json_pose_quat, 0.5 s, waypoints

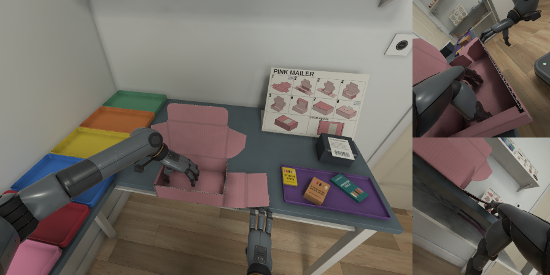R 437 -102 724, 66 -7 -75, 74 -7 66, 96, tips 17 -36 107, 32 130 106, 6 130 108, -20 130 104. L 556 173 798, 1 -1 -100, -10 100 -1, 81, tips 17 3 123, 28 -94 125, 6 -95 124, -17 -95 121. Base. Head 9 41. Camera 130 12 1402, 74 11 -66, 15 -99 0
{"right": {"position": [0.437, -0.102, 0.724], "rotation": [0.264, 0.694, 0.627, 0.237], "gripper": 0.096, "thumb": [0.017, -0.036, 0.107], "index": [0.032, 0.130, 0.106], "middle": [0.006, 0.130, 0.108], "ring": [-0.020, 0.130, 0.104]}, "left": {"position": [0.556, 0.173, 0.798], "rotation": [0.006, -0.049, 0.999, -0.005], "gripper": 0.081, "thumb": [0.017, 0.003, 0.123], "index": [0.028, -0.094, 0.125], "middle": [0.006, -0.095, 0.124], "ring": [-0.017, -0.095, 0.121]}, "base": [0.000, 0.000, 0.000], "head": [0.150, 0.720]}

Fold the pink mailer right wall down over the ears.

{"right": {"position": [0.438, -0.110, 0.762], "rotation": [0.156, 0.699, 0.682, 0.148], "thumb": [0.017, -0.037, 0.107], "middle": [0.006, 0.131, 0.108]}, "left": {"position": [0.554, 0.174, 0.785], "rotation": [0.000, -0.049, 0.999, 0.001], "gripper": 0.078, "thumb": [0.017, 0.000, 0.124], "index": [0.028, -0.095, 0.125], "middle": [0.006, -0.094, 0.125]}, "head": [0.151, 0.720]}
